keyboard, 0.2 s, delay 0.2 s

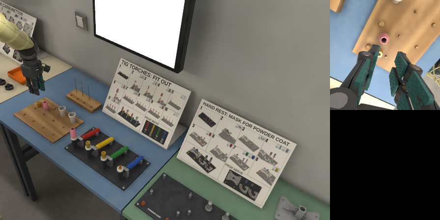R -542 887 1136, 0 100 0, -35 0 -94, 29. Base. Camera 1026, 6 64 76, 100 -10 0

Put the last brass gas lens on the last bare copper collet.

> a2 f20 w2
